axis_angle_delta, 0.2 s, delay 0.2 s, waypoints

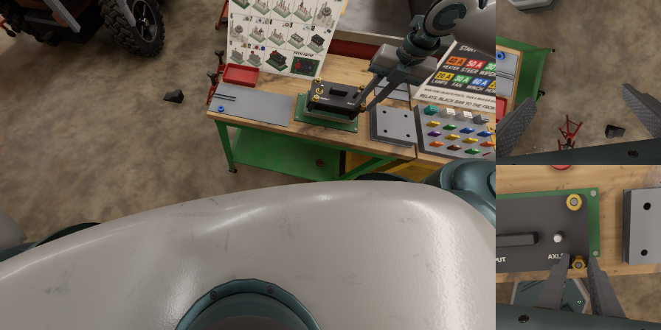R 423 -461 113, -1 0 -100, -59 -81 0, 27. L 657 267 294, 0 0 -100, 0 100 0, 128. Head -10 69. Camera 110 -11 555, 35 -6 -93, -17 -98 0

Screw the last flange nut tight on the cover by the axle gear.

right position: 0.0 -0.1 0.0; rotation: 0.00 -0.01 1.00 36.2
left rotation: -0.62 -0.78 -0.03 0.1
head: -0.6 -0.5
